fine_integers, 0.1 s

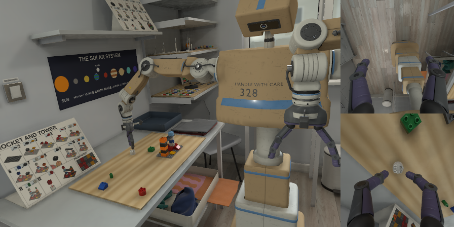R 56 -741 66, 0 0 -100, 64 77 0, 39, tips 0 -28 146, 0 27 146. L 391 121 280, 0 0 -100, 0 -100 0, 126, tips 0 75 146, 0 -74 147. Base. Camera 1032 101 591, -84 -48 -27, -47 88 -10
5595,-74101,6610,10665,29550,41,3908,0,-2826,14628,0,2742,14649,39079,12052,27989,-31404,0,31,12610,0,7457,14601,0,-7408,14653,0,0,0

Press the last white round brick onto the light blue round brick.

5621,-74104,6596,10664,29539,-1,3878,0,-2834,14626,0,2755,14646,39072,12021,27988,-31399,0,38,12610,0,7458,14601,0,-7408,14653,16,-1,1
